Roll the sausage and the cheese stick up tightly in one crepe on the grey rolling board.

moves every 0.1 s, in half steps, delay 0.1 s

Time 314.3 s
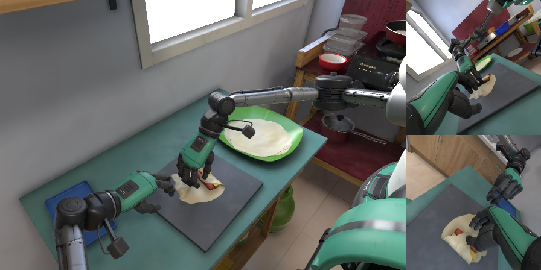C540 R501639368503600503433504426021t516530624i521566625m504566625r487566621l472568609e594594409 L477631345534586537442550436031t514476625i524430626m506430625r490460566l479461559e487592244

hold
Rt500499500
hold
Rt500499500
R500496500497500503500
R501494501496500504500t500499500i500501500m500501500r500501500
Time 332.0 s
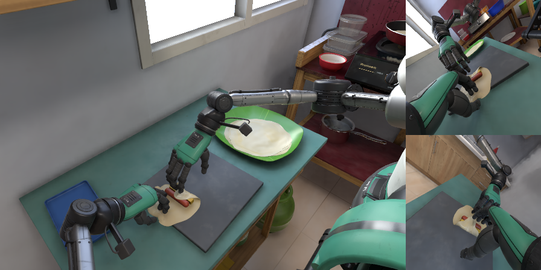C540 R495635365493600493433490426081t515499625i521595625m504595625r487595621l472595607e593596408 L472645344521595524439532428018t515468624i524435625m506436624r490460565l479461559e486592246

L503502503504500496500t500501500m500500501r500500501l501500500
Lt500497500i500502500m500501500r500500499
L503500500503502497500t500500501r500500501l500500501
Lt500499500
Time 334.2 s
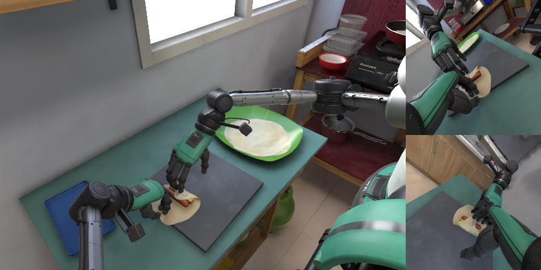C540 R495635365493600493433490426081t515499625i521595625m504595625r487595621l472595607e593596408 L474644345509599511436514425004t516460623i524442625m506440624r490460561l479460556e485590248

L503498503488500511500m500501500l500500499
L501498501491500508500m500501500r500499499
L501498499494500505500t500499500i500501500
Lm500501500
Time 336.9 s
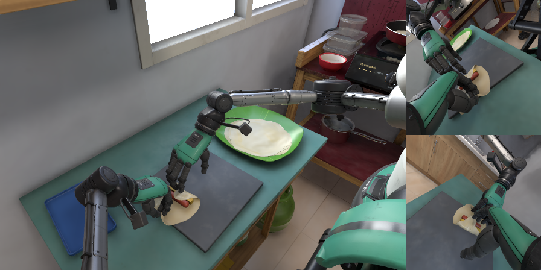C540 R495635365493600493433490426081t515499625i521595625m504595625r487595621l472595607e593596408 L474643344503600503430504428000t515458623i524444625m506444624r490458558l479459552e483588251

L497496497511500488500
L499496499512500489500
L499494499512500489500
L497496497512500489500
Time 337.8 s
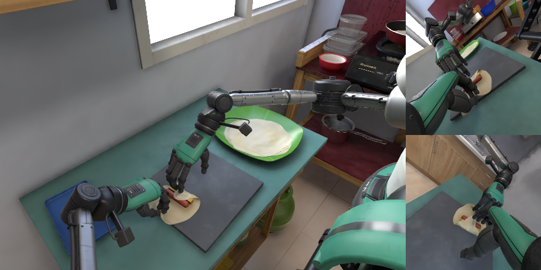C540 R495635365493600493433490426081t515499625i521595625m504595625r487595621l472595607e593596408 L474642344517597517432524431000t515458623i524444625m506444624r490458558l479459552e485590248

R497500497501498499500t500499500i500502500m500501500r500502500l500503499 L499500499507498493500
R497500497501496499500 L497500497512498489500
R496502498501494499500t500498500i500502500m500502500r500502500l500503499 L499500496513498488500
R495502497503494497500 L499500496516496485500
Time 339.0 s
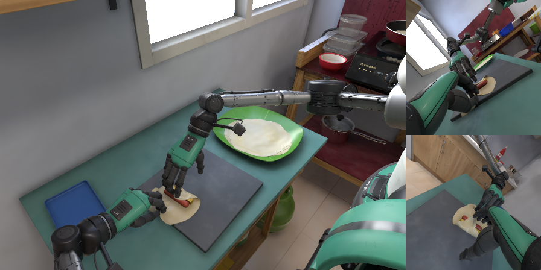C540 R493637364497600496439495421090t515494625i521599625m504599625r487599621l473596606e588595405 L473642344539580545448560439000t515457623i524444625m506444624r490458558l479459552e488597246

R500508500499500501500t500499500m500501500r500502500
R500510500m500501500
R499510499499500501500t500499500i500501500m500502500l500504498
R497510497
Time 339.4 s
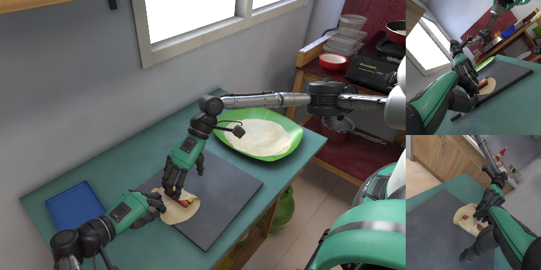C540 R493638364496600495439494421092t515493624i521600625m504600625r487601621l473597606e588596405 L473642343540579547449562440000t515457623i524444625m506444624r490458558l479459552e488597246

R497510497t500499500i500501500r500501500
R497510497501500499500
R497510497
R499510499504500499500
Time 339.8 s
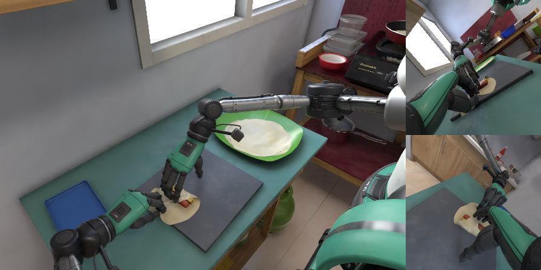C540 R492641363496600495439494421094t515492624i521601625m504601625r487602621l473600605e587597404 L473642343540579547449562440000t515457623i524444625m506444624r490458558l479459552e488597246

R500508497504500499500m500501500
R500506497503500497500
R500506497503500497500
R499504499
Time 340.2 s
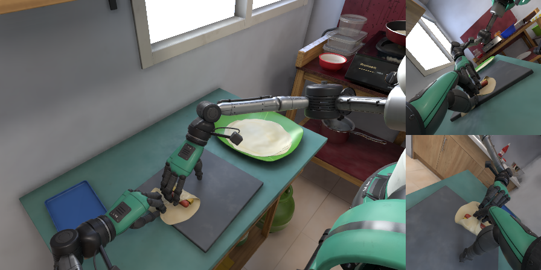C540 R492643363498600497439497421095t515492624i521602625m504602625r487602621l473600604e586597403 L473642343540579547449562440000t515457623i524444625m506444624r490458558l479459552e488597246

R499500499501500499500
hold
R500500500
hold
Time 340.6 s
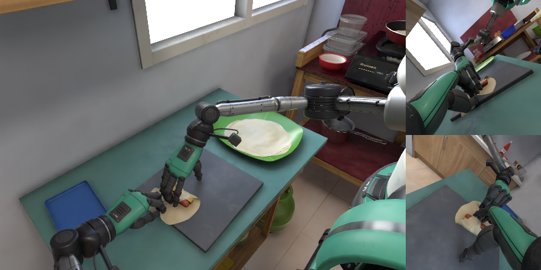C540 R491643363499600499439498421095t515492624i521602625m504602625r487602621l473600604e585597403 L473642343540579547449562440000t515457623i524444625m506444624r490458558l479459552e488597246

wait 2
R501500501
R503500503
R504498504
R504498504
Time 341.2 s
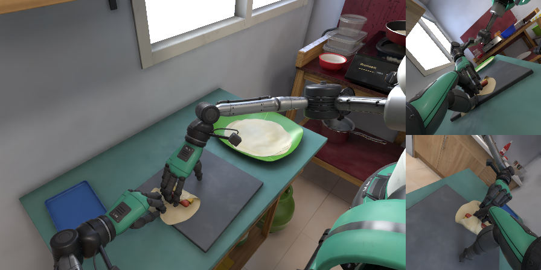C540 R492644363499600499439498421095t515492624i521602625m504602625r487602622l473600604e586597403 L473642343540579547449562440000t515457623i524444625m506444624r490458558l479459552e488597246

R504498504
R504500504501500499500
R505500503
R504498502
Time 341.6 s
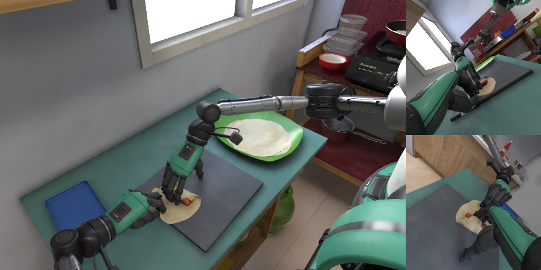C540 R492643364499600499439499421095t515492624i521602625m504602625r487602621l473600604e586597404 L473642343540579547449562440000t515457623i524444625m506444624r490458558l479459552e488597246

R503498503
hold
hold
R501498501
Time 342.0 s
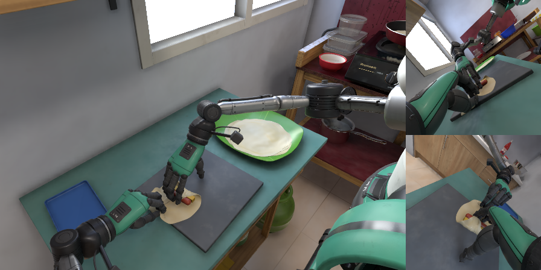C540 R493643365499600499439499421095t515492624i521602625m504602625r487602621l473600604e587597404 L473642343540579547449562440000t515457623i524444625m506444624r490458558l479459552e488597246

hold
hold
R500500500
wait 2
R501500501
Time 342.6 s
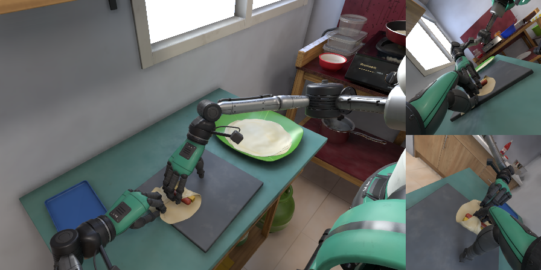C540 R493643365499600499439499421095t515492624i521602625m504602625r487602621l473600604e587597404 L473642343540579547449562440000t515457623i524444625m506444624r490458558l479459552e488597246

R504500504
R504500504
R504500504
R504500504
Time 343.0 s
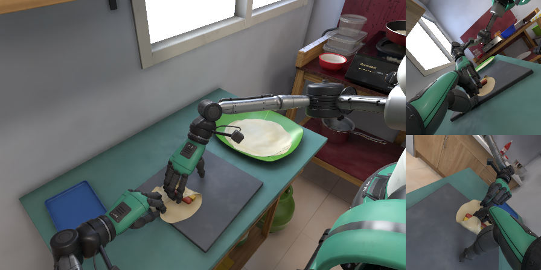C540 R493643365499600499439499421095t515492624i521602625m504602625r487602621l473600604e587597404 L473642343540579547449562440000t515457623i524444625m506444624r490458558l479459552e488597246

R504498504
R505498503
R505500503
R505500503501500499500
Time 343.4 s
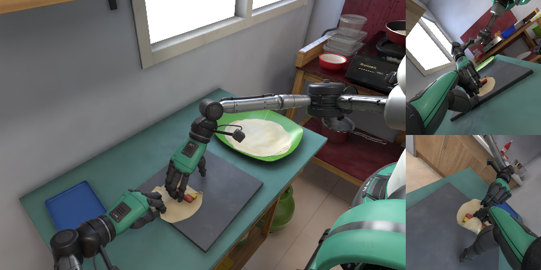C540 R494643366499600499439499421095t515492624i521602625m504602625r487602621l473600604e588597405 L473642343540579547449562440000t515457623i524444625m506444624r490458558l479459552e488597246

R503498503
R503498503
hold
hold
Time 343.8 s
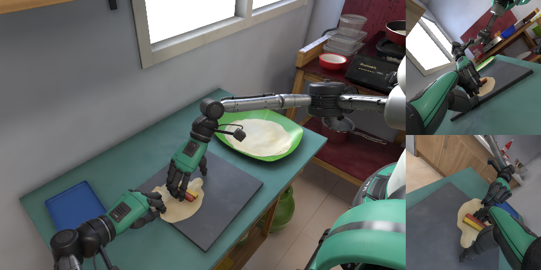C540 R495643367500600500439500421095t515492624i521602625m504602625r487602621l473600604e589597405 L473642343540579547449562440000t515457623i524444625m506444624r490458558l479459552e488597246

hold
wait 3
R499498499501500499500t500501500i500499500m500499500r500499500l499500500 L500500500503500500500e504512502
R496496496504498499500t500503501i500497501r500495500l500498501 L500500500504500499500
R496494493507498496500t500507502i500495501m500498500 L500500500506500495500
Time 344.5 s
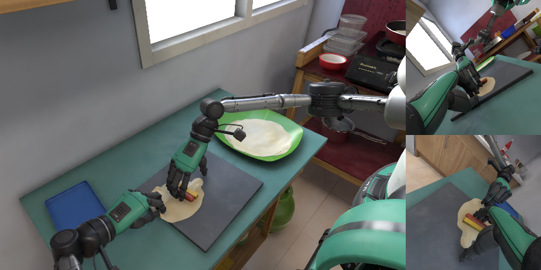C540 R495643367500600500439500421095t515492624i521601625m504602625r487602621l473600605e589596405 L473642343540579547449562440000t515457623i524444625m506444624r490458558l479459552e489598246

R496494493506498495500t500504500i500495500m500495500r500496500l500497501 L500498500507500493500e508518506
R495496491504498496500t500501499m500495500r500495500l500497502 L499500499509500492500
R495498488t500502499i500497500m500493500r500494500l499496502 L500502497509500492500
R495500488t500507499i500495500r500494500l499496501 L501502499509500492500e509522508
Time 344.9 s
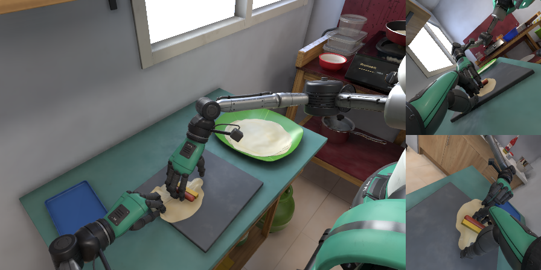C540 R494642366503600504440506420084t515498625i521595625m504597625r487596621l473594607e585594404 L473642343544574551452567444000t515457623i524444625m506444624r490458558l479459552e490602247

R494500490t500506500i500493500m500493500r500494500l500497501 L501500499509500492500
R494500490t500509500i500491500r500494500l500495501 L501500499509500492500
R496500490i500494500m500493500r500494500l500493501 L499500499509500495500e508518509
R496500490t500509500i500496500m500494500r500495500 L500500500506500495500
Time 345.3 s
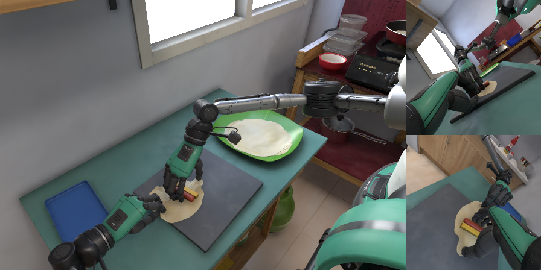C540 R493642364503600505440506420071t515504624i521589626m504590625r487589621l472590609e584594402 L473642343547568556456573448000t515457623i524444625m506444624r490458558l479459552e492605248

R498500491t500505500i500494500m500493500r500495500l500496500 L500500500504500496500
R498500491i500495500m500494500r500495500l500496500
R498500494499500501500t500505500i500495500m500493500r500495500l500496500 Le503508503
R497502497494500505500t500503500i500495500r500495500l500496500
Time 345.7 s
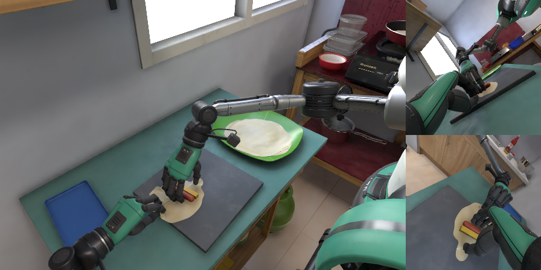C540 R492643361503600505440506420053t515513625i521580626m504581625r487581621l472582609e583594402 L473642343550564559459577451000t515457623i524444625m506444624r490458558l479459552e493608249

R499502499490500506500t500504500i500495500m500495500r500495500l500496500
R500502500490500506500t500504500i500495500m500495500r500495500l500496500
R500502500493500507500t500504500
Rt500501500i500499500m499500500
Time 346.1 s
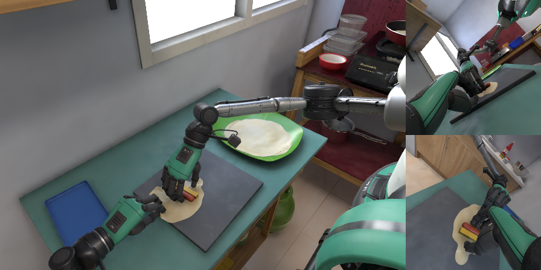C540 R491643361500600500440500420044t515517625i521575626m504575625r487575621l472577609e585597402 L473642343550564559459577451000t515457623i524444625m506444624r490458558l479459552e493609250

Rt500505499i500496499m500499499r500494500l500494500
Rt500502500i500499500m500499500r500499500l500499500
Rt500503500i500498500r500497500l500497500
Rt501506499i500497500m500498500r500497500l500497500
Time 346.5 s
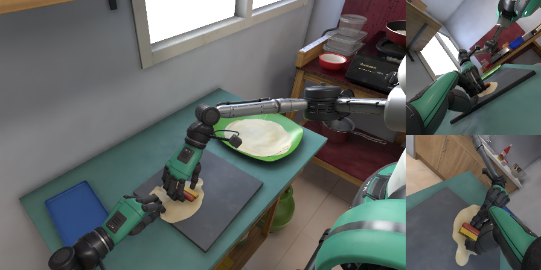C540 R491643360497600498440496420035t515522624i521571625m504572625r487570621l472572610e585598402 L473642343550564559459577451000t515457623i524444625m506444624r490458558l479459552e493609250

Rt500499500i500501500m499500500r500502500l500502500
Rt500498500m500501500
Rm500501500
hold
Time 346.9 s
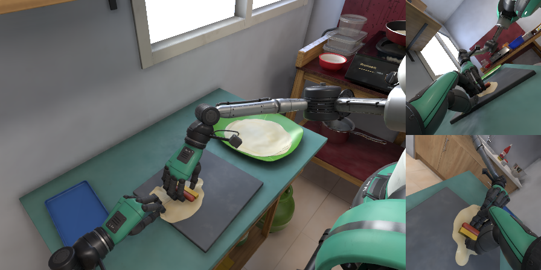C540 R491643361498600498440497420034t515523624i521571625m504572625r487571621l472573610e585598402 L473642343550564559458577451000t515457623i524444625m506444624r490458558l479459552e493609250

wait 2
R499500499t500501500r500498500l501498500
Rt500504500i500498500r500495500l501495500
R499500499t500502500m500498500r500498500l500498500
Rt500504500i500495500m500496500r500495500l500495500
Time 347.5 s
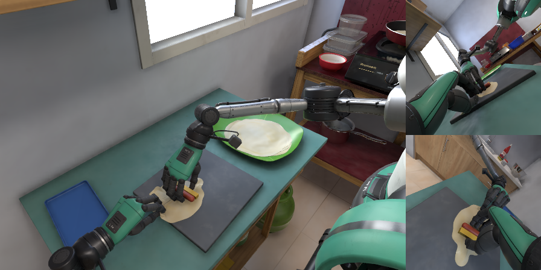C540 R491643360498600498440497420033t515524624i521571625m504572625r487569621l473571610e585598402 L473642343550564559458577451000t515457623i524444625m506444624r490458558l479459552e493609250

Rt500504500i500495500m500496500r500495500l500495500
Ri500495500m500496500r500495500l500495500
Rt500499500i500501500m500496500r500501500l500494500
Ri500501500m500495500l500494500
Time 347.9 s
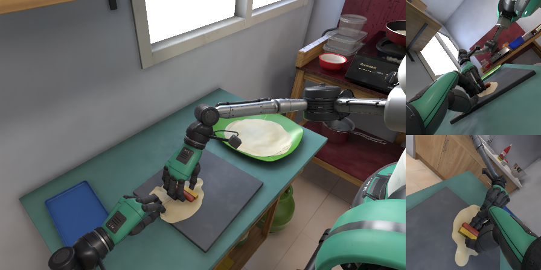C540 R491643360497600498440497420028t515525625i521568626m504568625r487566622l472566610e585598402 L473642343550564559458577451000t515457623i524444625m506444624r490458558l479459552e493609250

Rt500503499i500497499m500501500r500499500l500499500
Rt500506499i500495499m500500499r500499500
hold
Rr500499500
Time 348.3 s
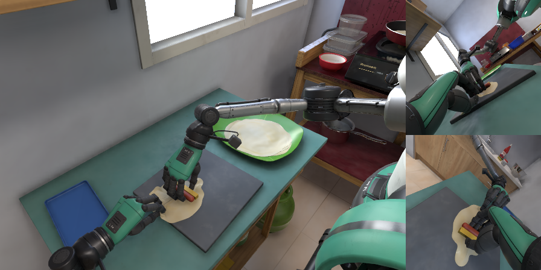C540 R491643360498600498440497420028t515524624i521567625m504567625r487566622l472563610e585598402 L473642343550564559458577451000t515457623i524444625m506444624r490458558l479459552e493609250

hold
hold
Rr500498499
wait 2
Rr501500500
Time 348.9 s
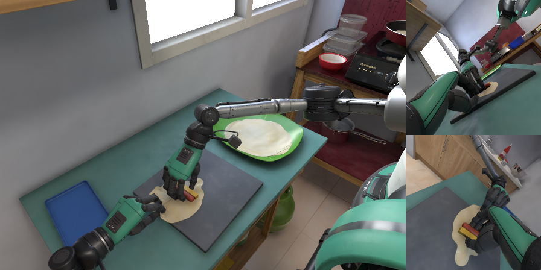C540 R491643360498600498440497420027t515525624i521567625m504567625r487565621l472563610e585598402 L473642343550564559458577451000t515457623i524444625m506444624r490458558l479459552e493609250

hold
hold
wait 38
R501498499
R501496499
